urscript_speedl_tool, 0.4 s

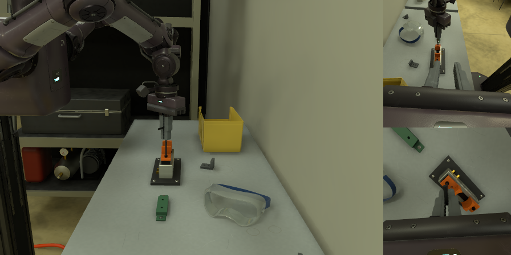R -70 313 922, -1 100 -2, -78 1 62, 4. L -102 149 1217, -5 50 -87, -100 0 5, 24. Base. Camera 460, 1 30 95, 100 -2 0

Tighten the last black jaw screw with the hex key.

speedl(in_tool([-0.002, 0.002, 0.004, 0.01, 0.01, 0.31]), a=5) # right
rq_move(255) # right
speedl(in_tool([0.000, -0.001, 0.000, 0.00, 0.00, 0.00]), a=5) # left
rq_move(198) # left
set_base([0.000, 0.000, 0.000])
